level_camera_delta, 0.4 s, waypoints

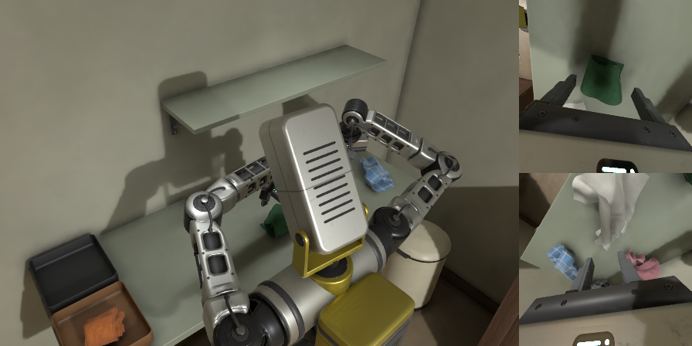R 251 760 1060, -3 97 24, -99 0 -13, 44. L 52 851 934, -7 99 7, -67 -10 74, 100. Base. Camera 917, 0 60 80, 100 0 0

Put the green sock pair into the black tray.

R500500500 L497543498500495500500
